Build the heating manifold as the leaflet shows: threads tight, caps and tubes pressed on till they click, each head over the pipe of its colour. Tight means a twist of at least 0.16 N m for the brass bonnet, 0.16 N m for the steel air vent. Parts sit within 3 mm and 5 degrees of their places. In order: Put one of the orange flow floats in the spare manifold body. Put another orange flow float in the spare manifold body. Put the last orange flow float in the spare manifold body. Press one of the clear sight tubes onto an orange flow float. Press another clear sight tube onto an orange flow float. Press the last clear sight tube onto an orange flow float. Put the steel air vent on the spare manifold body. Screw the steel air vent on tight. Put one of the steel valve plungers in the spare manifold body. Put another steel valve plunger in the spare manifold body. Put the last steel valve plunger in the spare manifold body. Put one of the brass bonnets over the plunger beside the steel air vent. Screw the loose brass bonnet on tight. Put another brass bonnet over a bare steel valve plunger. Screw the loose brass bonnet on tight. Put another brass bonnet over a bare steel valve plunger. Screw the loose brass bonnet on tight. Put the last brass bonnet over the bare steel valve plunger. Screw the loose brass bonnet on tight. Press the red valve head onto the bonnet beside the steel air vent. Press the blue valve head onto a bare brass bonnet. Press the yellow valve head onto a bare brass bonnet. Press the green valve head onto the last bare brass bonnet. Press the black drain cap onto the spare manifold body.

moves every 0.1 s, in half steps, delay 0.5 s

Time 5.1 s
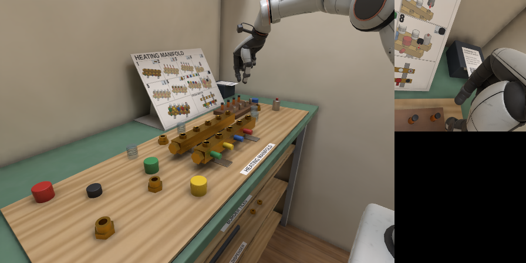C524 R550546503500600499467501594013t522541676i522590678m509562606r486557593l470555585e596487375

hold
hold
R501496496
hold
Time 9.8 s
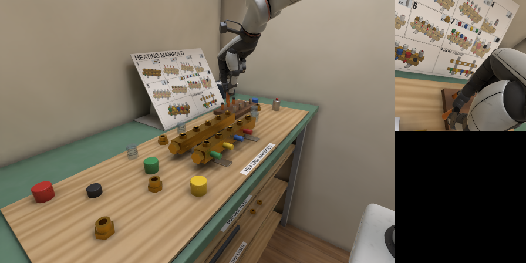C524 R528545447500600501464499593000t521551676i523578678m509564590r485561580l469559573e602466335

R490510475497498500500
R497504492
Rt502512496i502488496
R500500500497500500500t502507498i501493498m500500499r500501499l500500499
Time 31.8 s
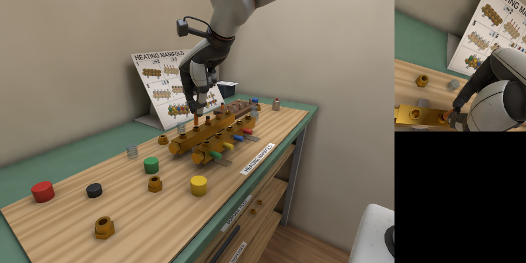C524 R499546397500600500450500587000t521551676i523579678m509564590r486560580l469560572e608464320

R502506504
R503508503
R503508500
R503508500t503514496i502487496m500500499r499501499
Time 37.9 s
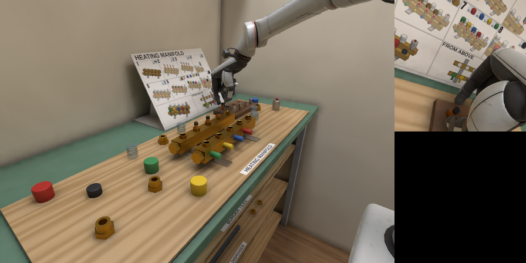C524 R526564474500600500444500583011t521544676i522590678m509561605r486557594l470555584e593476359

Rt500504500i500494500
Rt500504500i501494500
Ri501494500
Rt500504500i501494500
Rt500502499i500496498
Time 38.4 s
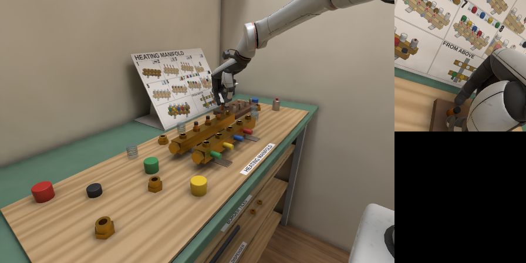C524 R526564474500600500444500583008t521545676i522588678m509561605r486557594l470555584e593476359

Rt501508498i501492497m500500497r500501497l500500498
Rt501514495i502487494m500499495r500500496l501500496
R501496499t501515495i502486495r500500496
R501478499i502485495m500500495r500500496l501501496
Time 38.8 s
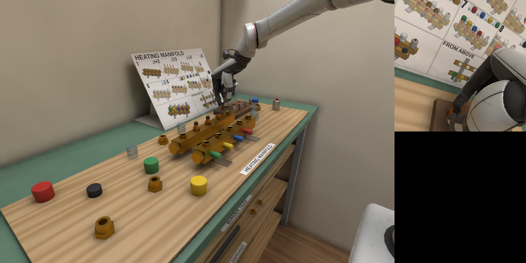C524 R526564474500600500444500583001t521549677i523581679m509561605r486557594l470555584e593476359

R501452496m500500495r500500496l501501496
R500420492r500501496
R495404482m500500496r500501496l500501497
R483408456t502514496m500500496r500501496l500501497
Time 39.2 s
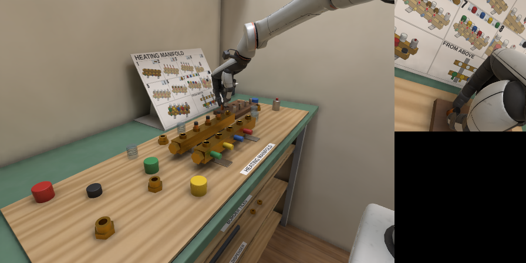C524 R526564474500600500444500583000t522550676i523579678m509561602r486557591l470556582e593476359

R473432431
R464462411m500501496r499501496l500501497
R463488400499498499500
R461500396
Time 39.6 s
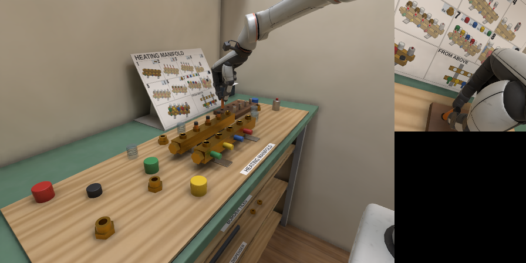C524 R526555473500600500444500583000t521551676i523579678m509561597r486557586l470556578e594475356

R460498395m500502498r500502499l500501499
R457496392499498499500
R456496393
R457500395497498500500r499502499
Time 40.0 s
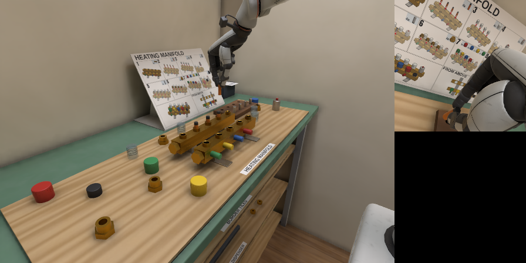C524 R521540460500600501445499583000t521551676i523579678m509562593r486558582l470558574e596470346

R460502397
R459500399497498500500
R457498400
R457500400
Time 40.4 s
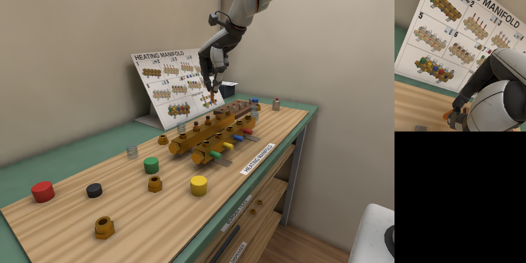C524 R512540437500600501444499583000t521551676i523579678m509564590r486560580l469559572e600466333

R459502402497498500500
R462512407497496500500
R467520420
R480528447
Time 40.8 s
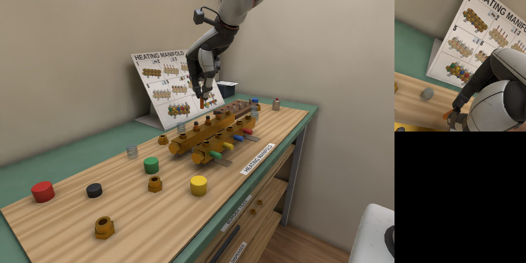C524 R502540415500600501443499582000t521551676i523579678m509564589r485561580l469559572e605464325

R492526476
R498518493
hold
hold
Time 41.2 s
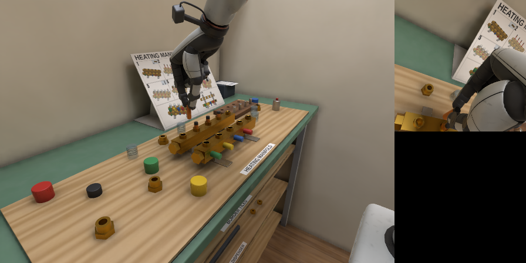C524 R493541394500600501442499582000t521551676i523579678m509564589r485561580l469559572e607464321

R503498500
hold
R501502501
R500504503
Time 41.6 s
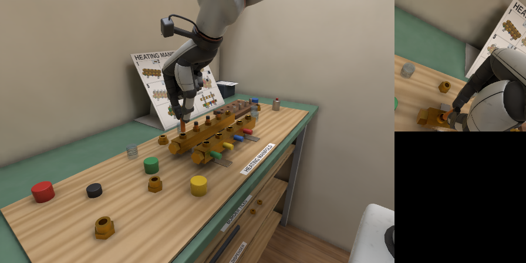C524 R490547386500600500442500581000t522551676i523579678m509564589r485561580l469559572e606464321

R500508503
R501510501
R503510500
R501508499
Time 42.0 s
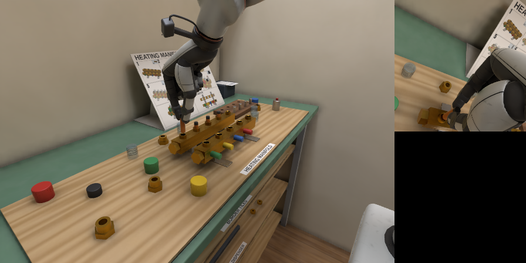C524 R490547386500600500442500581000t522551676i523579678m509564589r485561580l469559572e606464321

R501508499
R501508499
R501508499
R501508499
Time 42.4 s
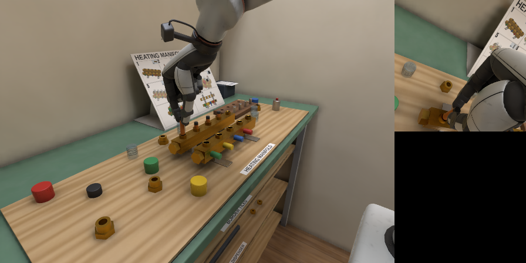C524 R489549387500600500442500581000t522551676i523579678m509564589r485561580l469559572e605464321

R503510500
R501508501
R501508501
R503506500
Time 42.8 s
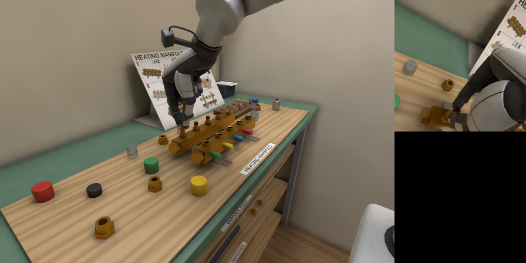C524 R489551386500600500442500581000t522551676i523579678m509564589r485561580l469559572e605464321

R503508500
R503508500
R503508500
R501508501
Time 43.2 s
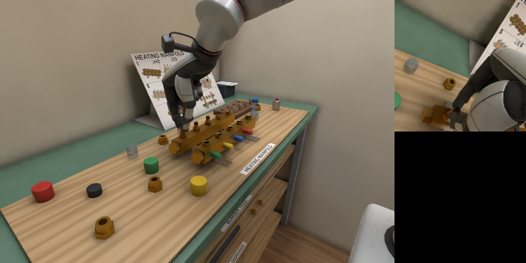C524 R489553386500600500442500581000t521551676i523579678m509564589r485561580l469559572e604464321

R501508501
R503508500
R501504499
hold
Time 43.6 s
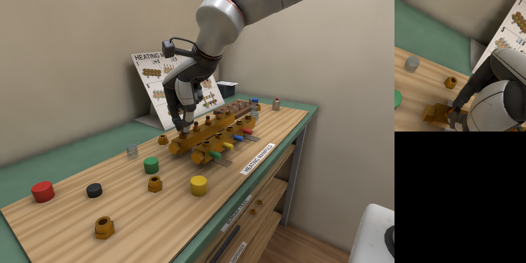C524 R490555386500600500442500581000t522551676i523579678m509564589r485561580l469559572e604464322

hold
Rt502512497i502488496
R503500500500498500500t501505499i501495499
Rt500499500i500501500
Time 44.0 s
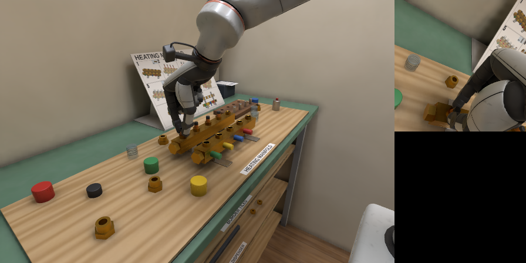C524 R489557386500600500442500581000t521551676i523579678m509564589r485561580l469559572e604464322

R503498500i500501500
R500494500t500498500i500502500
R500488500t500498500i499502500
R506474505t500496500i499505500m500500501r500500501l500500501
R514462515500504500500t500498500m500500503r500499502l500499502
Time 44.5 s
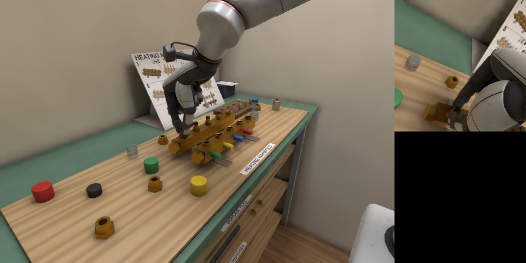C524 R489557386500600500441500581000t522550676i523579679m509564589r485561580l469559572e604464322

R536466543500512500500t500494500i499509500m500498509r500500505l501496504
R561480570500520500500t500489500i499512500m500499506r500497508l501498504
R574492582500524500500t500487500i499514500m500496507r500499505l501498508
R574498582501524499500t500492500m499499507r501496506l501499507
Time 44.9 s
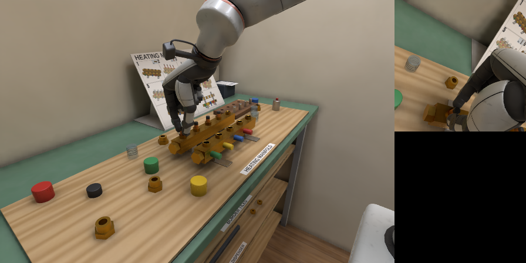C524 R489555386500600500441500581004t521547676i523581678m509564589r485561580l469559572e604464322

R573500584501524499500m499499507r500498505
R574498588501524499500m499500503
R573498586501524499500m500501503r500500503l501500502
R574500585501526499500r500501502
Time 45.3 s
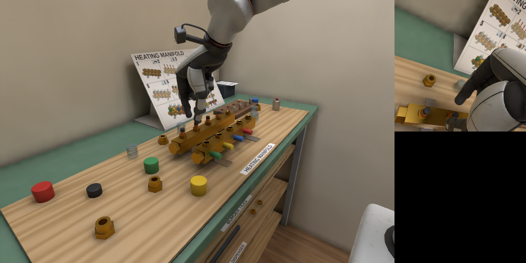C524 R499549398499600500450500587017t521539676i522592678m510563597r485559586l469556577e607464321

R571502582503526497500m500501502
R570502584503526497500
R571500585503524497500
R571498585504524498500
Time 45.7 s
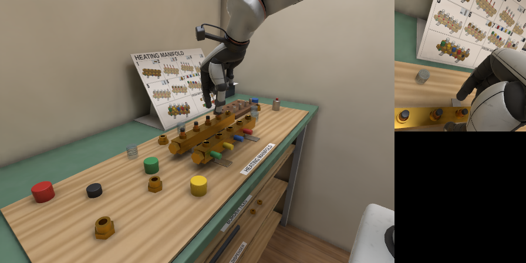C524 R514549416499600499466500594026t521533676i521600679m509561603r486557592l469555583e608464321

R573500584503524500500
R576502583501524499500
R575504581503526497500
R571510577503526497500
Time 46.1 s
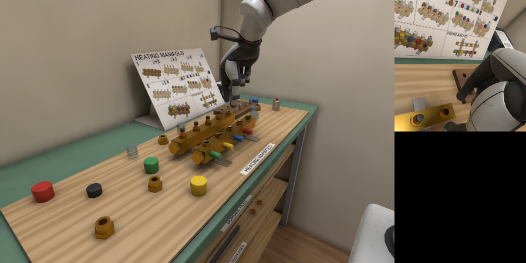C524 R530550434499600499485501599026t521533676i521600679m509562605r486557593l470555585e606464325

R562524571504522498500
R550538561503518500500
R535538539501512499500
R518530519
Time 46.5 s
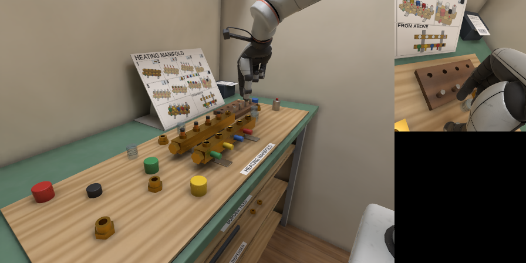C524 R546550453499600499503501600026t521533676i521600679m509562605r486557593l470555585e604465333

R504514504
hold
hold
R501500499
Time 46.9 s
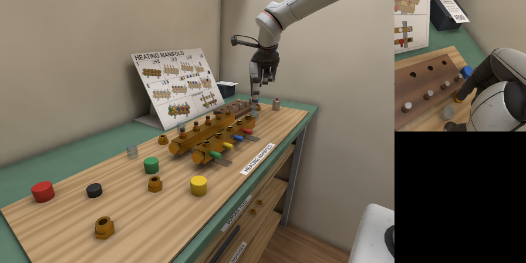C524 R559556467499600499518501598026t521533676i521600679m509562605r486557593l470555585e601468342

R501502499
R501516501
R502530504
R501536501
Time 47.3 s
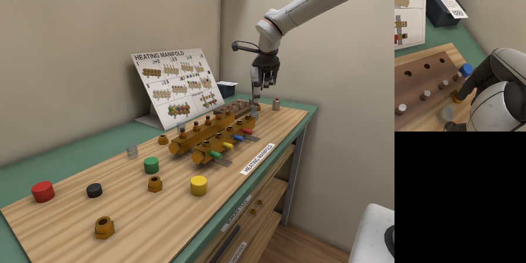C524 R560559469500600499519501598026t521533676i521600679m509562605r486557593l470555585e601469345

R501528499
R500518497
R499506499
hold
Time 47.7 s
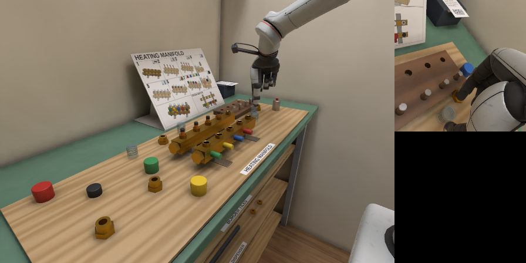C524 R560561469500600500519500598026t521533676i521600679m509562605r486557593l470555585e600469345

hold
hold
Rt500505500i500492499
Rt500511500i500487499
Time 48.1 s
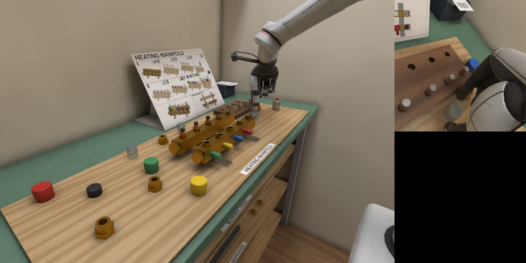C524 R560567469500600499519500598026t521533676i521600679m509562605r486557593l470555585e599470347

Rt500511500i501487500
Rt500511500i501489500
Rt500499500i500500499
R501500499t501507498i501492497m500500498r500500498l500500498
Rt502516494i503484494m500499495r500500496l501500496
Rt502523492i503479493m500499495r500500496
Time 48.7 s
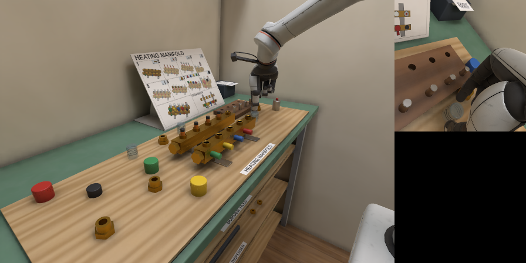C524 R560567469500600500519500598019t521538677i521594678m509562605r486557593l470555585e599470347

R501486499m500500495r500500496l501501496
R500466497t502521494i503478493m500500495r500500496l501501496
R492438488500498500500r500501496
R479414476500492500500m500500496r500501496l500501497
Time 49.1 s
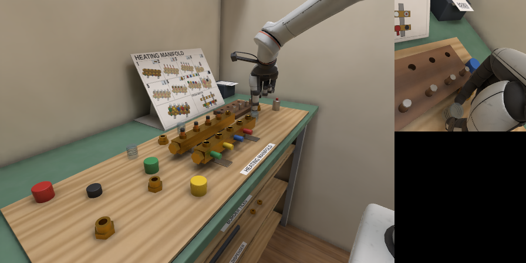C524 R560567469500600500519500598012t521542677i522588678m509562605r486557593l470555584e599470347

R465410461500486500500m500500496r500501496l500501497
R453426445500478500500
R442446430500472500500m500500496r499501496l500501497
R434466420500472500500m500501496
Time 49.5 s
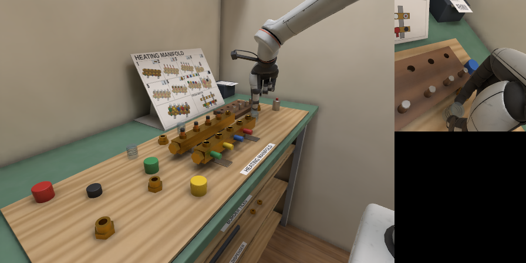C524 R560564469500600500519500598009t521545675i522587677m509562599r486557588l470556579e600469346

R430482416497472500500
R429494418497472500500m500501497r500502499l500501499
R427500419499472501500
R429502418499470501500
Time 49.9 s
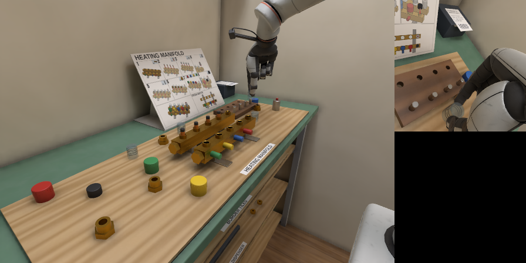C524 R552547462500600501509499600009t521544676i522587678m509562594r486558583l470557575e602467338

R431500418496472502500t503522494m500501500r499502499
R434504420496474502500
R448508438497480503500
R468512461497486503500
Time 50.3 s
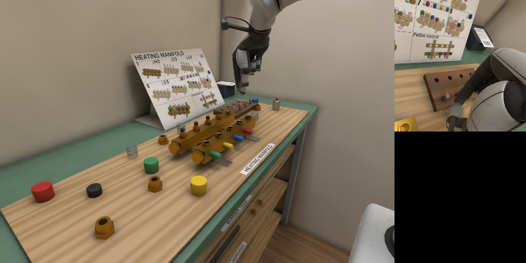C524 R538542444501600501488499599010t521544676i522587678m509563590r486559580l469558573e606465328

R483510480
R495506493499498501500
hold
hold
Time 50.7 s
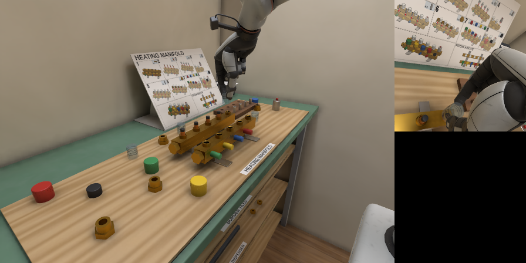C524 R523543427501600501468499595010t521544676i522587678m509564589r485561580l469559573e608464323

R500498500499500501500
hold
R500500500
R500502503
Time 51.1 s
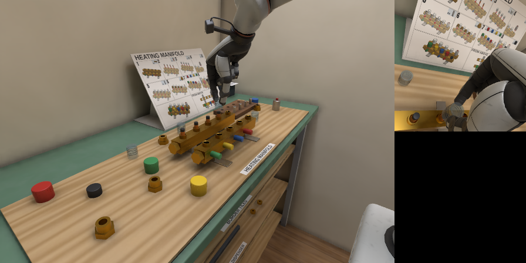C524 R518545422501600501462500593010t521544676i522587678m509564589r485561580l469559573e608464322

R500506503
R501508501
R501510499
R501510499
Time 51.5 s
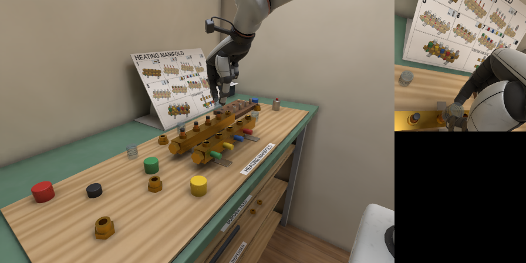C524 R517545422500600500462500593010t521544676i522587678m509564589r485561580l469559573e608464322

R501508499
R501508499
R501510499
R501510499
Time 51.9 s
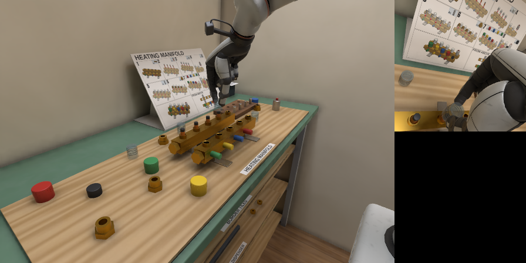C524 R517546422500600500462500593010t521544676i522587678m509564589r485561580l469559573e608464323

R503508500
R503508500
R501510499
R501510499
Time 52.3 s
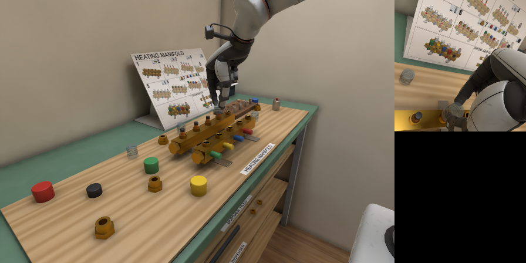C524 R517549422500600500462500593010t521544676i522587678m509564589r485561580l469559573e607464323

R501510499
R503510500
R503510500
R501508499
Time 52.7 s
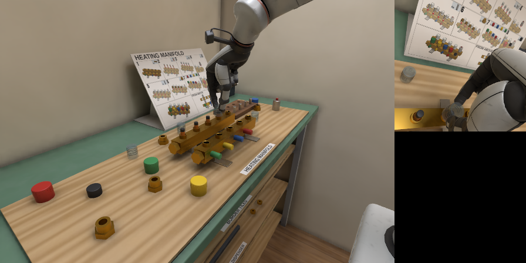C524 R517551422500600500462500593010t521544676i522587678m509564589r485561580l469559573e607464323

R501510499
R501514499
R501516499
hold
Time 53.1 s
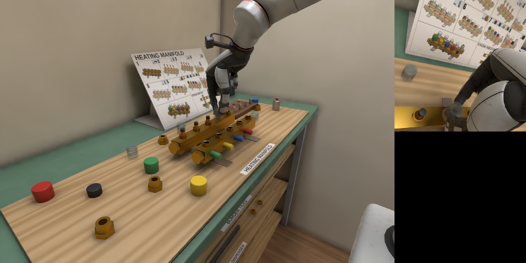C524 R517553422500600500462500593010t521544676i522587678m509564589r485561580l469559573e607464324

R500500500
hold
R500502500500500500500
R501500499
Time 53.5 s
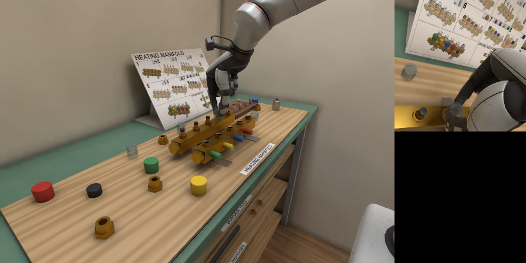C524 R517554422499600501462499593010t521544676i522587678m509564589r485561580l469559573e607464324

hold
hold
R501500499499498499500t502513496i502487496
Rt500502499i500498499
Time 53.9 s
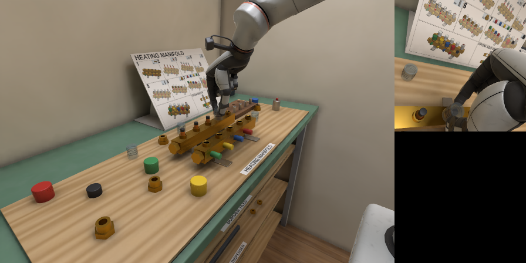C524 R517554422500600500462500593010t521544676i522587677m509564589r485561580l469559573e607464324

R500498500499498499500t500499500i500501500
Rt500499500i500501500
R500492500t500498500i500501500
R503486500t500498500i500502500
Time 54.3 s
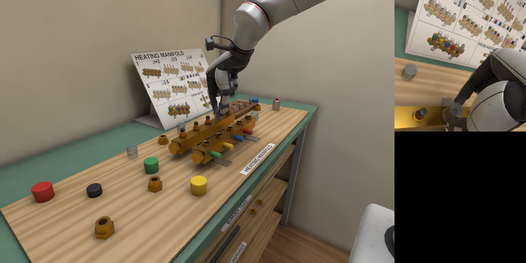C524 R517554422500600500462499593010t521544676i522587678m509564589r485561580l469559573e607464324

R507478504t500494500i500507500m500498504r500498503l501498503
R518474510t500498500i499505500m500497505r501496504l501497504
R543482527t500494500i499508500m500499504r501496505l501497505
R566492546m499500509r500499508l501499507
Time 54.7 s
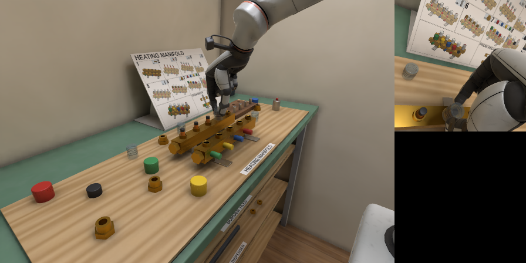C524 R517554422501600500461501592013t521542676i522589678m509564589r485561580l469559573e606464324

R580498555m499500508r500500507l501499506
R580500555m500500505r500500506l501500505
R580500555m500500503r500500503
R578502556m500500503r500500503l500500502
